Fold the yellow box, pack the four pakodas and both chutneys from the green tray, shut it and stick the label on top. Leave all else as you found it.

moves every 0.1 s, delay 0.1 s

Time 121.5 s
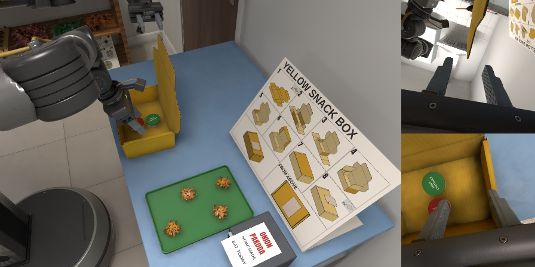C550 R457659386535593512531500405060e447567326 L461617455532500405594509531045e372611507

R528499450
R529499451499500501500
R533500456
R539502462499500502500
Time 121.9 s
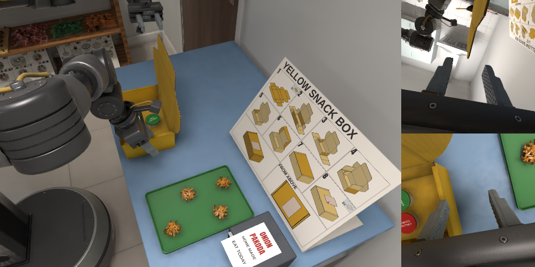C550 R467659370534593512532500405060e448567310 L461617455532500405594509531045e372611507

R544504470499500503500
R549505478499500503500e500506487
R552506484499500503500e501505499
R554505487499500504500
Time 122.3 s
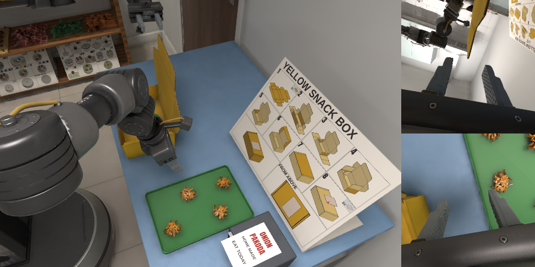C550 R485661359530595511532500405060e448570298 L461617455532500405594509532045e372611507

R554506488499500504500
R556505489499501504500
R550512490498501503500
R540521493499500502500
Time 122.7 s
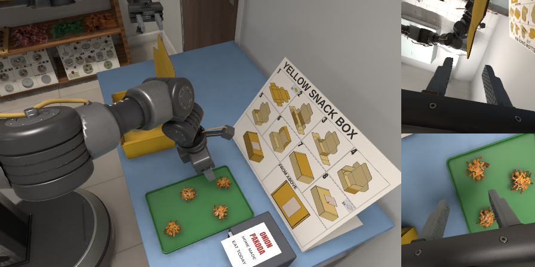C550 R507663354524597509531501405060e449574304 L461617455532500405594509532045e372611507

R525523497499500501500
R511514499
hold
R499500500
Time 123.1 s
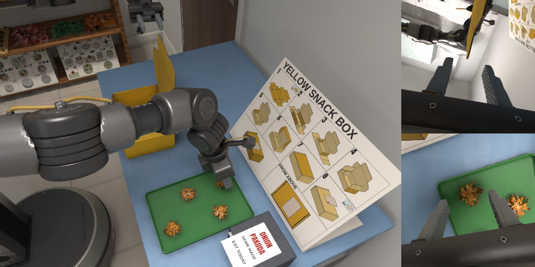C550 R516670353522597508531501405060e450582315 L461617455532500405594509531045e372611507

hold
R500502501
R501513501
R501524501
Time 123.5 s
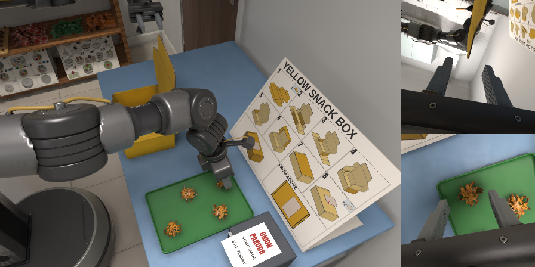C550 R516671353523597508531500405060e450583315 L461617455532500405594509531045e372611507

R500528500
R500524499
R500514500
R500506500
